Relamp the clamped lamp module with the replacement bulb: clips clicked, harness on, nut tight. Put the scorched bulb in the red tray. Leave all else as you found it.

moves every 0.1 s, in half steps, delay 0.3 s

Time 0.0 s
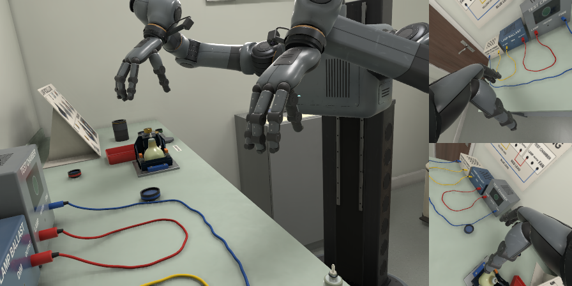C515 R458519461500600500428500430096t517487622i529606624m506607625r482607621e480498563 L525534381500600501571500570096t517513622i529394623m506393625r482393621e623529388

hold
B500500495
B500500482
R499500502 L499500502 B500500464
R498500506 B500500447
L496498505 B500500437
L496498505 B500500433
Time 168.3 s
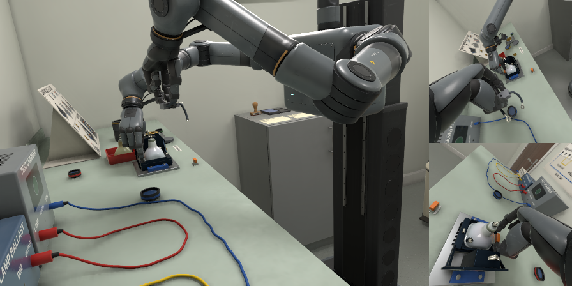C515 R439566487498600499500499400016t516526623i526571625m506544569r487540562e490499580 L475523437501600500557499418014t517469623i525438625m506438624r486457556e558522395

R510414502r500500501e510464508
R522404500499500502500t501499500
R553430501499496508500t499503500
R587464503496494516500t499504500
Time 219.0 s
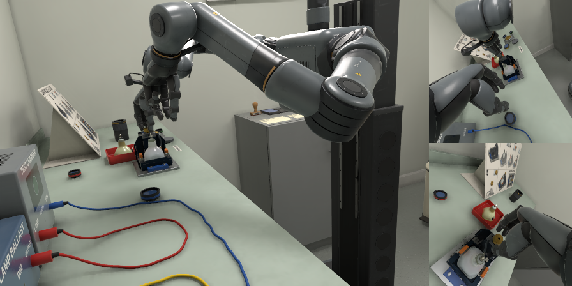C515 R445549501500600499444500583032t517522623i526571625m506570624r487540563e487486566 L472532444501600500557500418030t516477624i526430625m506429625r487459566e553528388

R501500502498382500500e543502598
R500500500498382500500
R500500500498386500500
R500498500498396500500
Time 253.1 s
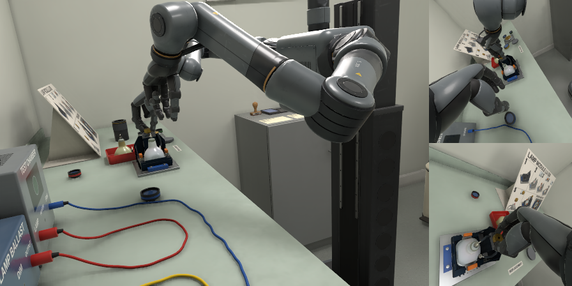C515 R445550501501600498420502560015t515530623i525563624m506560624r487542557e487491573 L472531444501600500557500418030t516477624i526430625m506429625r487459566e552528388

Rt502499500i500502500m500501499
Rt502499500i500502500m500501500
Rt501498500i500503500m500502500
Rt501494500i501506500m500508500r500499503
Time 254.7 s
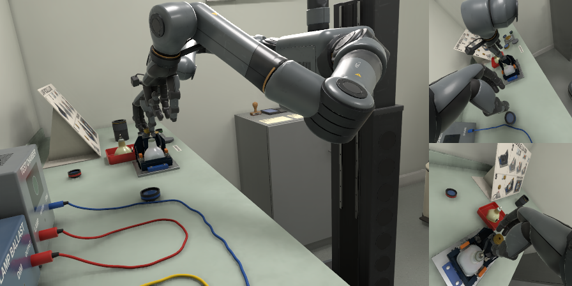C515 R445550501500600500419500558032t517522623i526571625m506571625r487540567e489486574 L472532443501600501557500418030t516477624i526430625m506429625r487459566e553528388

R500500500500386500500t500502500i500497500m500497500e547504581
R500498500498392500500t500508500i499492500m500492500
R500498500498402500500t500511500i499489500m500489500
R500498500498410501500t500503499i500498499m500498499
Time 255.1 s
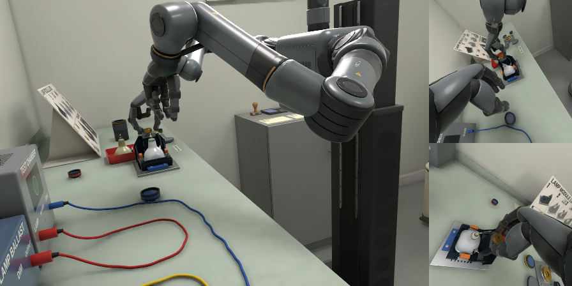C515 R445550502501600501403501475031t517522623i526570625m506571625r487540567e498486593 L472532444501600500557500418030t516477624i526430625m506429625r487459566e552528388

R498498500496418499500t501509497i500495498m500497498r500500498
R498500501498422500500t502518494i499491496m500494496r500500497
R500498500498440500500t502523492i499488496m500490496
R500496498498470500500m500492497r500500497
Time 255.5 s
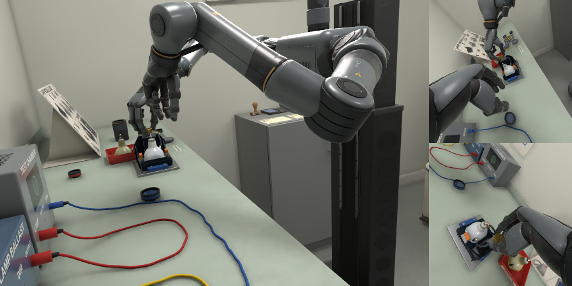C515 R445550502501600501442501419020t517528623i525565624m506564624r487540567e502487599 L472532444501600500557500418030t516477624i526430625m506429625r487459566e552528388

R499498498500510500500t501522493i499487497m500491497r500500497e501506504
R500498498500550500500m500492497
R500498498500574500500t501522492r500500497
R500500500500584500500t502519494i499490497m500493497
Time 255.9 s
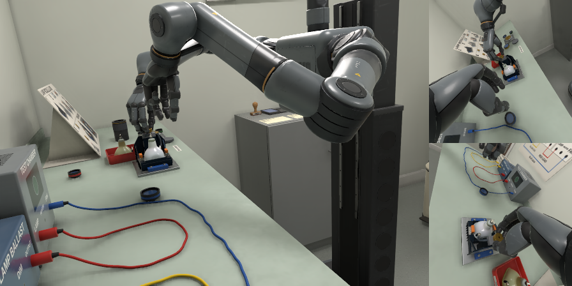C515 R445551502501600500461501408016t518530623i525564624m506562623r487540563e501488598 L472532444501600500557500418030t516477624i526430625m506429625r487459566e552528388

R498500501500594500500t503515495i499493497m500493497r500500497
R498500500500602500500t505515495r500501497
R498500500500610500500t507517495i499491497m500493497
R501498496500614502500t508520494i499489497m500494498
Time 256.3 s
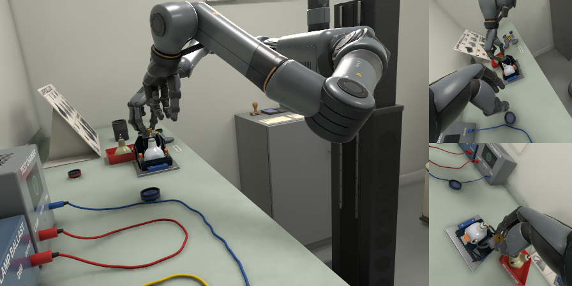C515 R445550502501600500415501447016t513531622i525564625m506563624r487540559e501488598 L472531444501600500557500418030t516477624i526430625m506429625r487459566e553528388

R502498492501616502500t509522492i499487496r500501499
R500498490502618500500e455496395
R498498489500618500500t511520493m500498499r500501499e463494393
R497498487500598500500t508511497i499493498m500499499e479480405 L499502496
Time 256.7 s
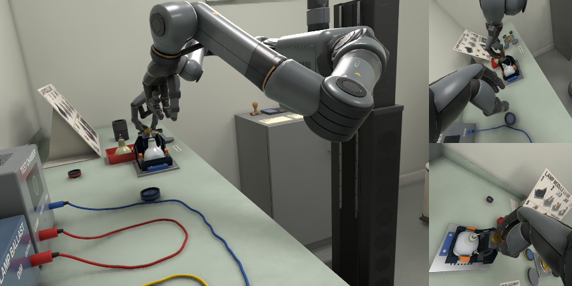C515 R445551503501600499402501518011t511532622i525564624m506556621r487541557e494489589 L472531444501600500557500418030t516477624i526430625m506429625r487459566e552528388

R495496487500552500500t503500501i500501500m500501500r500499500e494474439 L499502496
R493496486500516500500t503495502i500502501m500502501r500499501e500480471
Rt504494501i500503500m500503501
Rt503497500i500502500m500503500
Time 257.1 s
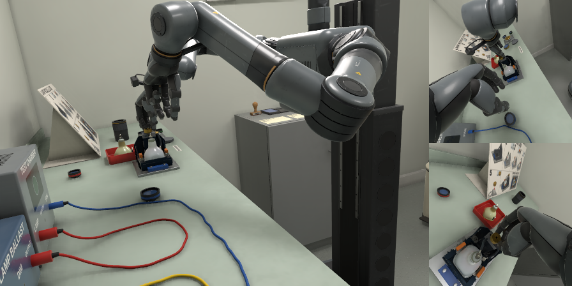C515 R446551503499600499443500582005t507537620i525563624m506554620r486542556e487486567 L472531444501600500557500418030t516477624i526430625m506429625r487459566e552528388

R495502497t502498500i500502500m500502500 L496502499
Rt503494501i501506500m500509501r500499503 L496502499
R497502497500500498500t506492501i500505500m500512502r500499505
Rt507492501i500503500m500513502r500499506
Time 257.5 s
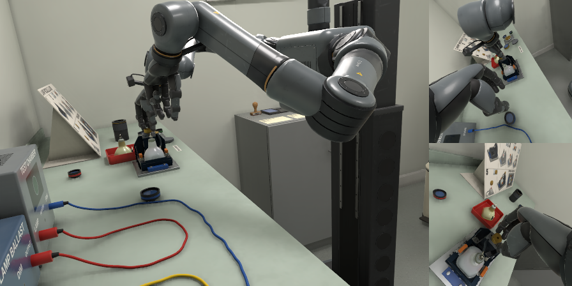C515 R445550501499600500444500583016t510530622i525566625m506559622r487541557e487485566 L473531444501600500557500418030t516477624i526430625m506429625r487459566e553528388

R502500500t504496501m500506502r500500506 L500500502
Rt502500501m500501501
R501500502r500500503
hold
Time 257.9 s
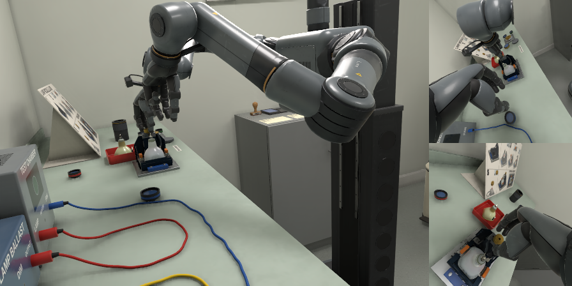C515 R445550501500600500444500583033t516522623i526571625m506572624r487540563e487485565 L472532443501600500557500418030t516477624i526430625m506429625r487459566e553528388

hold
R500500498
R500500498500484500500 L502498500
R500500498500444500500
R500500502498410500500
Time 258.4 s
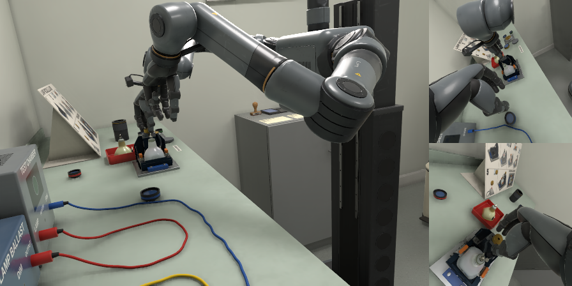C515 R445550501500600500444500583032t517522624i526571625m506572624r487540566e487485566 L472532444501600500557500418030t516477624i526430625m506429625r487459566e552528388

R501500504498396500500e530496589
R501498502500396500500t500505500i500495500m500496500
R500498498500396500500m500495500
R500500498498396500500t500505500i500495500e542506576
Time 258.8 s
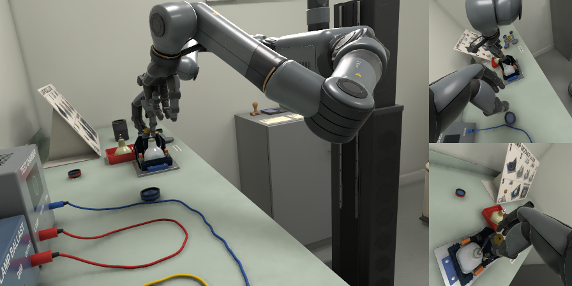C515 R445550501501600499412501548032t517522624i526571625m506571624r487540566e491485579 L472531444501600500557500418030t516477624i526430625m506429625r487459566e552528388

R500500500498394500500t500505500i499495500m500495500
R500498502498412501500t500499500i500495500m500495500 L500500500
R500498502498452501500t500499500i499494500m500495500
R500500502498502500500i500499499m500495500
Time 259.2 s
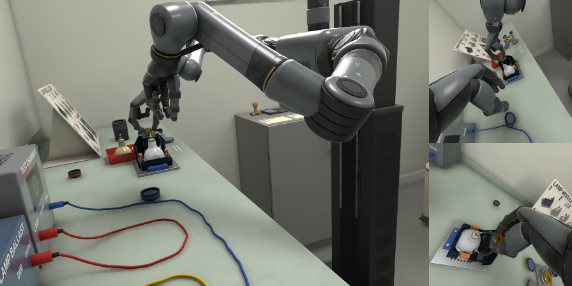C515 R445550501501600501404501472023t517527624i525566625m506567624r487540566e499486595 L472532444501600500557500418030t516477624i526430625m506429625r487459566e552528388

R500500500499554498500t500504499i500496499m500499500
R502500500500590500500t501515496i499491497m500495497r500500499e471492456
R502500500500602502500t502525492i499486496m500490495r500500497
R500500500500606500500t504528490i499484495m500487494
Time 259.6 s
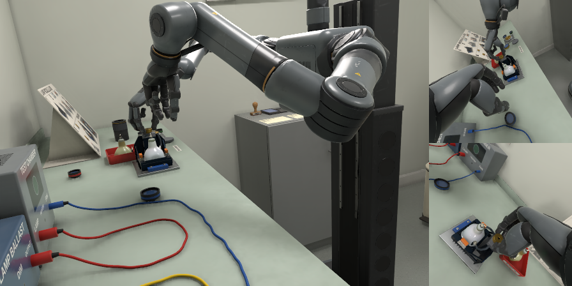C515 R445550502501600500412501453020t517526624i525564625m506562625r487540566e500486596 L472532444501600500557500418030t516477624i526430625m506429625r487459566e552528388

R500498500500608500500i499484494r500500497e460492408
R500498498502606500500t508527490i499484494r500500497
R500498500502606500500t510527490
R502498500502590500500t507517495i499491497m500493497r500500499e479504423
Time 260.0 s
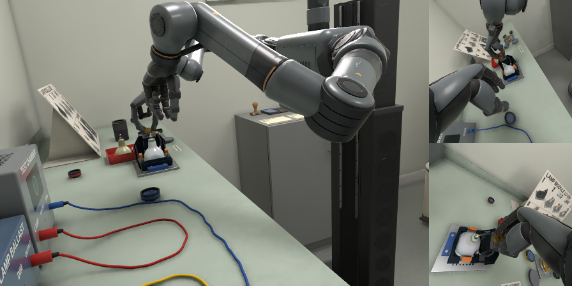C515 R445550501501600498404501526015t512530623i525563625m506561624r487540564e492485581 L472532444501600500557500418030t516477624i526430625m506429625r487459566e553528388

R501498496502548500500t502503500i500499500m500501500r500500501
Rt501498500i500501500m500505501r500500502
Rt502497500i500501500m500505501
R497498497t502497500i500501500m500504501
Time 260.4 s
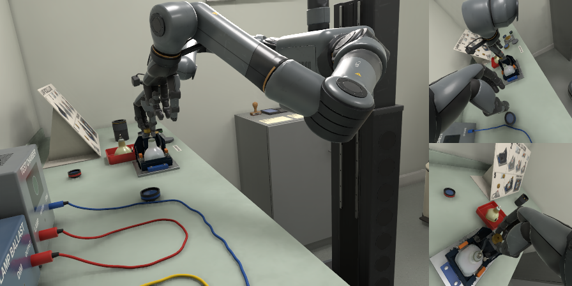C515 R445551502500600499439501579012t510531622i525562625m506556622r487540561e487485568 L472531444501600500557500418030t516477624i526430625m506429625r487459566e552528388

Rt501497500i500502499m500504500
Rt502493501i501508500m500509501r500500501
Rt504493501m500510501r500500502
Rt504496501m500507501r500500503
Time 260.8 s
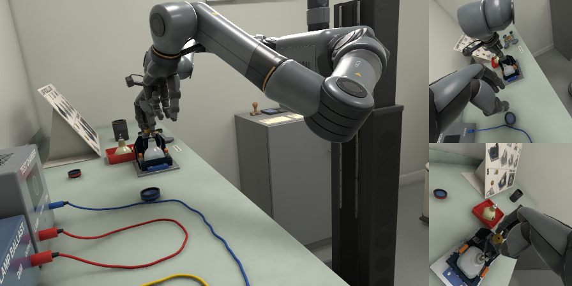C515 R445550501500600499444500583020t511527623i525565625m506563624r487540563e487485566 L472531444501600500557500418030t516477624i526430625m506429625r487459566e552528388

Rt503499500i500501500
Rt502500500
hold
Rt501500500
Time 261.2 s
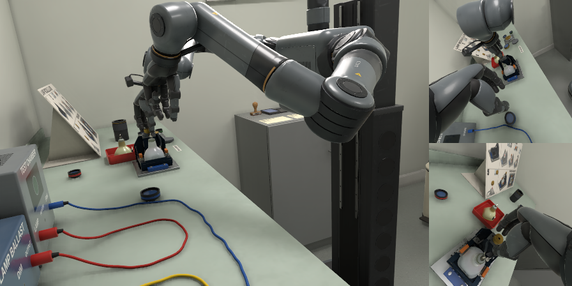C515 R445550501500600499444500583035t515521624i526572625m506572625r487540566e487485566 L472532444501600500557500418030t516477624i526430625m506429625r487459566e553528388

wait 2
R500500500500452500500t500501500i500499500m500499500
R500500500500402500500
R501500504500384500500e533494596
R503500505498382500500t500502500i500497500m500497500
R502500500498382500500t500505500i499494500m500495500
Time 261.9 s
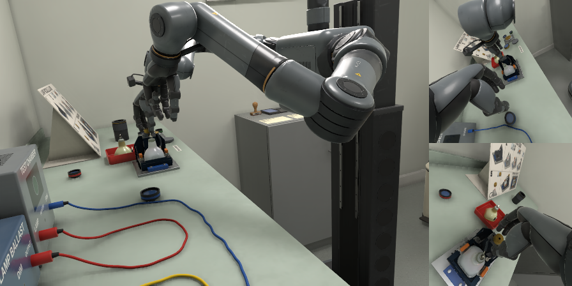C515 R445550501500600500432500573034t517521624i526572625m506572625r487540566e488485569 L472532443501600500557500418030t516477624i526430625m506429625r487459566e553528388

R500500500500384500500m500495500e547506581
R500500500498392500500t500504500i499494500m500495500
R500498500498404500500t500504500i499494500m500495500
R498498501498426501500t500504500i500499500m500495500
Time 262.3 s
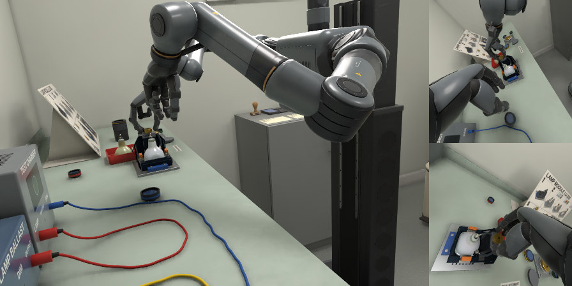C515 R445551502501600501401501484026t517525624i525567625m506568625r487540566e498486593 L472531444501600500557500418030t516477624i526430625m506429625r487459566e552528388

R498498501498462501500t500504500m500495500
R500498500498506500500t500499500m500497500
R500500500498554500500t501510498i499490498m500496498
R500500500500584500500t502520494i499485496m500492496r500500497
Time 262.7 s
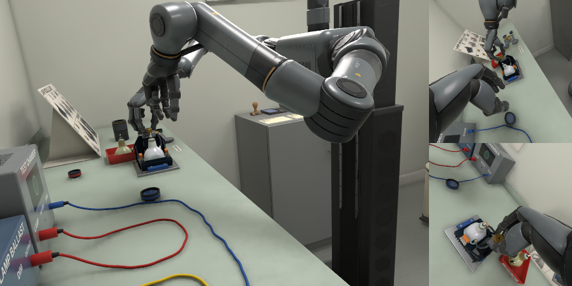C515 R445550502500600501429501429019t517528624i525565626m506563625r487540566e502486599 L472531444501600500557500418030t516477624i526430625m506429625r487459566e552528388

R502500499500602500500t503528490i499483495m500488494
R500500498500614500500t505528489i499483494r500500497e456494432
R500500502500618500500m500488494r500500497
R500498500502618500500t512527490r500500497
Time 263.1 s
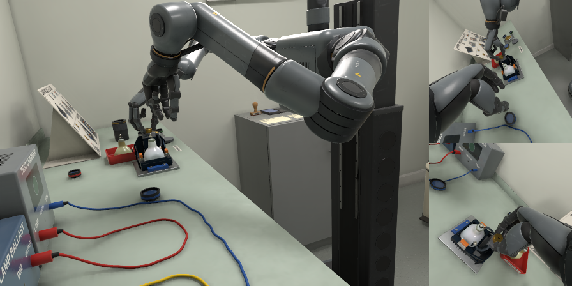C515 R445550502501600500406501466016t514529623i525563625m506561624r487540565e498487594 L472531444501600500557500418030t516477624i526430625m506429625r487459566e552528388

R501498496502618500500m500493497e461498394
R500498492502614500500t511520493i499486495m500498499r500500498e471494395
R496496489502574500500t504507498i500495498m500502501r500500501e486490429
Rt500497501i500501500m500505502 L497502495
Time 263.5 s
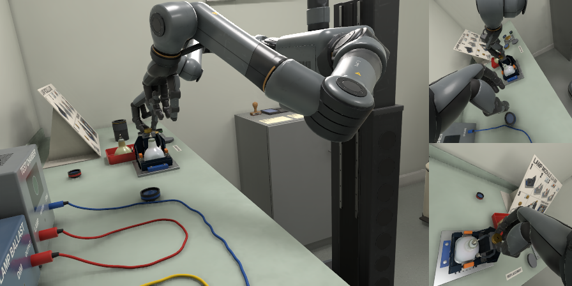C515 R445551503501600499414501551009t510532622i525562625m506553620r487540561e489486575 L472531444501600500557500418030t516477624i526430625m506429625r487459566e552528388

R494496490500504500500t502495501i500502500
Rt503495501i500502500m500505501
Rt502497500i500502500m500503500
Rt502495500i501505500m500506500r500500501
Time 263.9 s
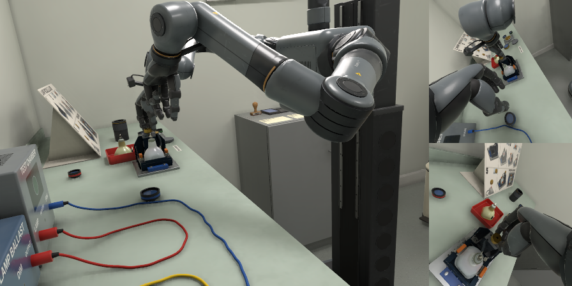C515 R445550502500600499444500583010t507533621i525563625m506555621r487540561e487485566 L472531444501600500557500418030t516477624i526430625m506429625r487459566e553528388

Rt505490501i501508499m500512501r500500503 L500500500
Rt506492501m500514501r500500504 L500500502
R500500500t505496501i500503500m500511502
R500500502500500500500m500503501r500500502
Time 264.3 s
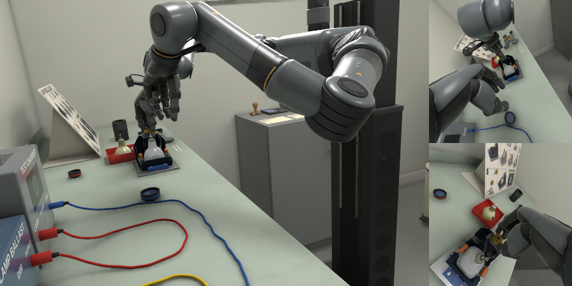C515 R445550501500600500444500583021t510527622i525568625m506562622r487540562e487485566 L472531444501600500557500418030t516477624i526430625m506429625r487459566e553528388

Rt502501500m500499501
Rr500500501
Rt501500500
hold
